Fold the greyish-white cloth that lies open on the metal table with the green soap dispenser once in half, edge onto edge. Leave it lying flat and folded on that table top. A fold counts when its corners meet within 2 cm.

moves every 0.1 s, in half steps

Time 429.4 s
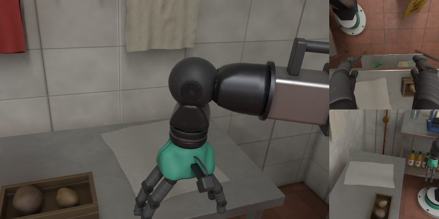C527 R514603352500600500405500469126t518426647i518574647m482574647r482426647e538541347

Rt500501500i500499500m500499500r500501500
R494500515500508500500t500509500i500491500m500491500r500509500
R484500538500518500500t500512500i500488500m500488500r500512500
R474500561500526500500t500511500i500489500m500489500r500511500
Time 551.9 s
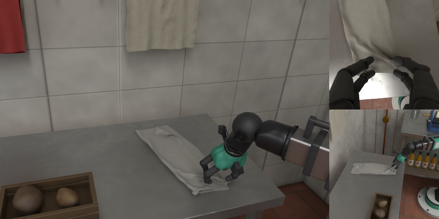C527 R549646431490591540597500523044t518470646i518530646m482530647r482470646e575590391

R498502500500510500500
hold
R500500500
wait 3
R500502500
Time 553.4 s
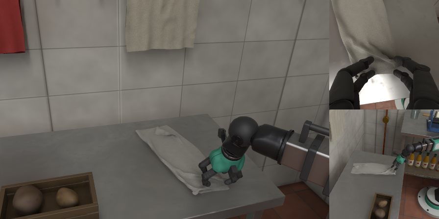C527 R549650431492591540598500519044t518470646i518530646m482530647r482470646e574593391

R500508500
R500508500
R500510500
R500512500
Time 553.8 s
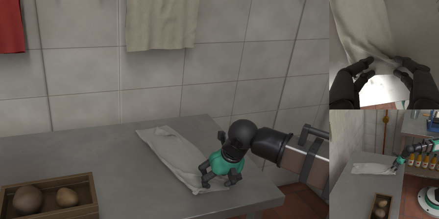C527 R549652431492591540598500519044t518470646i518530646m482530647r482470646e574595391

R500510500
R500508500
R500508500
R500500500e500498500
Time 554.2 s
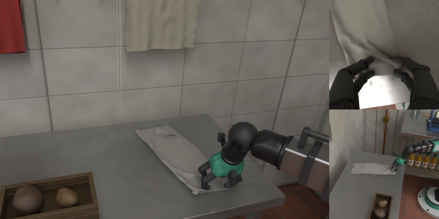C527 R549653431492591541598500519044t518470646i518530646m482530645r482469645e574597391

hold
Rm500501502r500501502
hold
hold
R496500500t500497500i500503500m500504501r500498501
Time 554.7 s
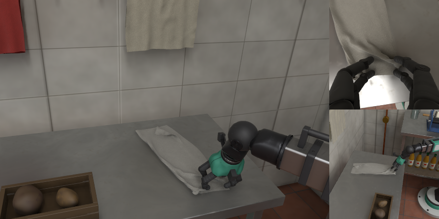C527 R549653431492591540598501519044t518470646i518530646m482529646r482469647e574597391

R494500499t500496500i500504500m500507501r500496501
R494500499t500496500i500505500m500508501r500494501
R494500499t500497500m500508501r500492501
R492500499t500496500i500504500m500510501r500488501
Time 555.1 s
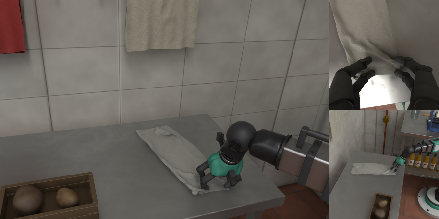C527 R548653431492591541598500519053t518466646i518535646m482534647r482470646e573597391

Rm500510500r500488500
R494500501t500495500i500505500m500512500r500485500
R494500501m500511500r500486500
R494500501t500495500i500505500m500513500r500486500
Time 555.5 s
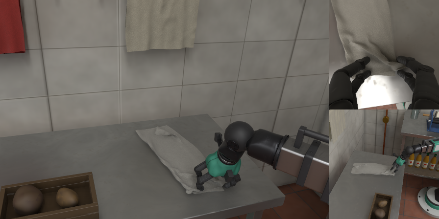C527 R547653430492591540598500519063t518461646i518539646m482541646r482458646e572597391

R494500501t500496500i500505500m500512500r500489500
R494500499t500495500i500505500m500512500r500490500
R496500500r500494500
R498500500m500506500r500497500
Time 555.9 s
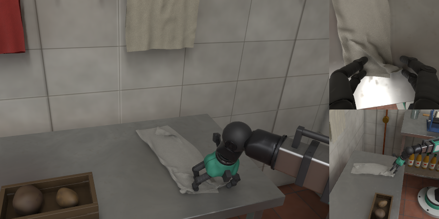C527 R546653430492591540598500519072t518456646i518544646m482551646r482448646e571597391

Rm500502500r500501500
Rm500499500r500502500
Rm500497500r500504500
R502500502m500496500r500505500
R512500503m500494501r500506500
R526500503m500494501r500505500
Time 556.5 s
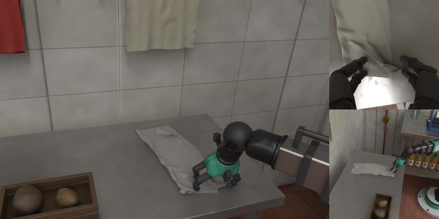C527 R547653430492591540598500519074t518455646i518545646m482549646r482451646e572597391

R541500504m500496501r500505501
R547500505r500504501
R549500505r500504501
R549500505
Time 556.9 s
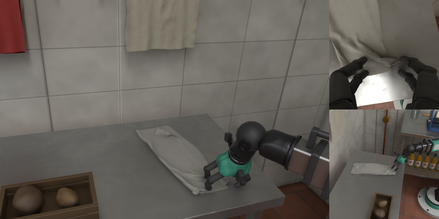C527 R556653431492591540598500519074t518454646i518545646m482541646r482454647e580597391

R541500504m500505501
R528500503m500506501
R516500502m500507501r500504500
Rm500509501
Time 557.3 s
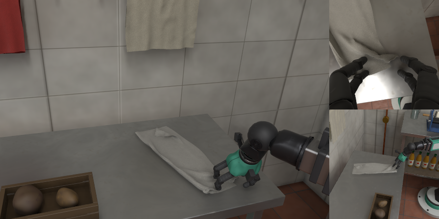C527 R562653432492591540598500519074t518454646i518545646m482540646r482454647e586597391

Rm500510500
R502500502m500511500
Rm500511500
Rm500509501
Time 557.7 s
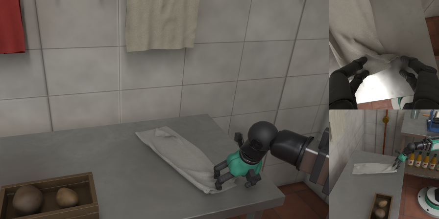C527 R562653432492591540598500519074t518454646i518545646m482546646r482455647e586597391

R502490502e502490500
R502474502e502474500
R500458500m500498500r500501500e502462498
R500456500m500494499r500498499e500458498
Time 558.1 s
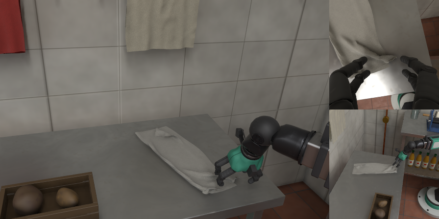C527 R562648432492591540598500519074t518454646i518545646m482552647r482457647e586592391

R500466500e500466500
R500482500m500496500r500498500e500484500
R500496500m500498500
hold
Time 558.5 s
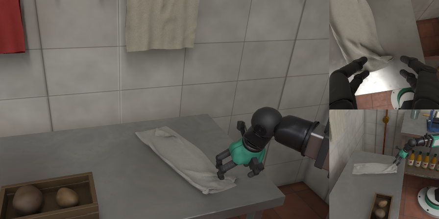C527 R562643432492591540598500519074t518454646i518545646m482546647r482455647e586587391

hold
hold
R500504504496490498500t500507500i500493500m500493500r500507500
R499508510492478497500t500512500i500488500m500488500r500512500
R500510514490472497500t500512500i500488500m500488500r500512500
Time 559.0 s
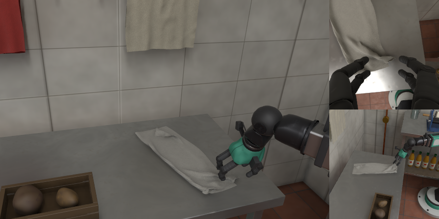C527 R562644433490592537596500527063t518461647i518539647m482540647r482460647e587587393

R500510514488468497500t500512500i500488500m500488500r500512500
R500508514489466495500t500503500i500496500m500496500r500505500
R500506514491464495500t500512497i500482496m500482496r500518496
R501504512493464495500t500504500i500496500m500495500r500504500
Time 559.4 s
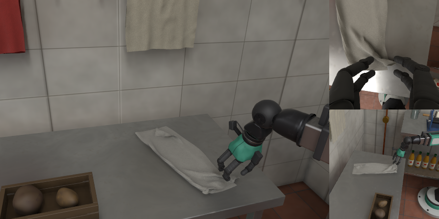C527 R562646436485595526586500551040t518472646i518527646m482528646r482473646e588587402

R501504510493464495500t500510498i500487497m500487497r500513497
R499502508496464496500t500498502i500504502m500504502r500496502
R499500508498464498500r500496501
R500500504500462500500
